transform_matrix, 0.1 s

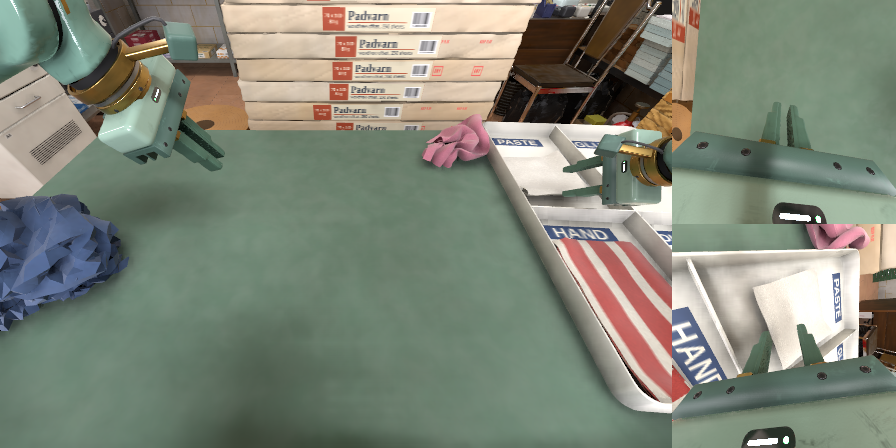R 636 -455 871, 64 9 -76, 77 -6 64, 36. L 551 175 983, 32 -34 -88, -94 0 -34, 10. Base. Head 0 48. Camera 221 0 1208, 67 0 -74, 0 -100 0
right matrix: -0.018 0.768 0.640 0.636 0.994 -0.055 0.094 -0.455 0.107 0.638 -0.762 0.871; gripper: 0.036
left matrix: -0.114 -0.941 0.320 0.551 -0.941 -0.002 -0.339 0.175 0.319 -0.340 -0.885 0.983; gripper: 0.010
base: 0.000 0.000 0.000
head: 0.001 0.836

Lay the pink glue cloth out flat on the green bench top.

right matrix: -0.012 0.806 0.591 0.633 0.994 -0.054 0.094 -0.453 0.107 0.589 -0.801 0.890
left matrix: -0.114 -0.940 0.320 0.551 -0.941 -0.002 -0.339 0.176 0.319 -0.340 -0.885 0.983
head: 0.000 0.836
